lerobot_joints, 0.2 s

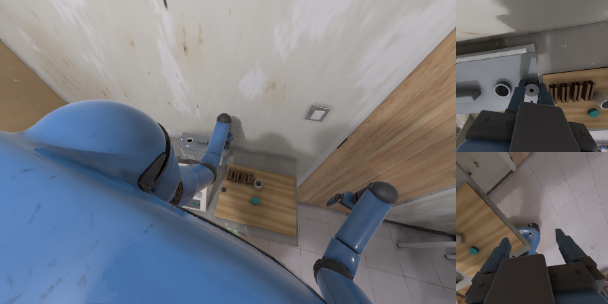R joints 4 20 92 0 -112 -4, 547 -251 216, 0 0 -100, 0 -100 0, 94. L joints 24 25 72 -1 -98 -18, 541 428 154, 0 1 -100, 11 -99 -1, 28. Torso joints 841. Base. Head 38 55. Camera 87 44 936, 45 35 -82, 62 -79 0
{"right_j1.pos": 4.3, "right_j2.pos": 20.1, "right_j3.pos": 91.5, "right_j4.pos": 0.0, "right_j5.pos": -111.6, "right_j6.pos": -4.3, "right_grip.pos": 100, "left_j1.pos": 24.4, "left_j2.pos": 25.2, "left_j3.pos": 72.5, "left_j4.pos": -0.8, "left_j5.pos": -97.6, "left_j6.pos": -18.3, "left_grip.pos": 30, "t1.pos": 840.5, "forward.pos": 0.0, "left.pos": 0.0, "turn_left.pos": 0.0, "pan.pos": 38.0, "tilt.pos": 55.0}

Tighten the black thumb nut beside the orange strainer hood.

{"right_j1.pos": 4.3, "right_j2.pos": 20.1, "right_j3.pos": 91.5, "right_j4.pos": 0.0, "right_j5.pos": -111.7, "right_j6.pos": -4.3, "right_grip.pos": 100, "left_j1.pos": 24.6, "left_j2.pos": 25.2, "left_j3.pos": 72.4, "left_j4.pos": -0.7, "left_j5.pos": -97.5, "left_j6.pos": -37.7, "left_grip.pos": 25, "t1.pos": 840.5, "forward.pos": 0.0, "left.pos": 0.0, "turn_left.pos": 0.0, "pan.pos": 38.0, "tilt.pos": 55.0}
